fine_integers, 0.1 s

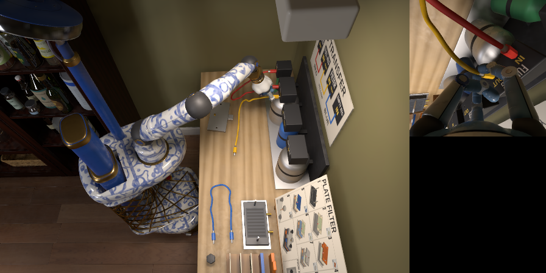R 664 -43 984, 38 -17 -91, 82 -38 42, 17, tips 0 27 99, 9 4 142, -12 5 142. Base. Camera 88 -752 2154, 15 48 -86, 90 -42 -7
66350,-4265,98374,23264,14831,3357,1729,0,2719,9921,946,404,14181,-1155,466,14227,0,0,0

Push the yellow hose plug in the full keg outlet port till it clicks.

66583,-4279,98347,23263,14845,3358,229,0,2756,9975,-253,1,13404,177,156,13482,-8,6,5
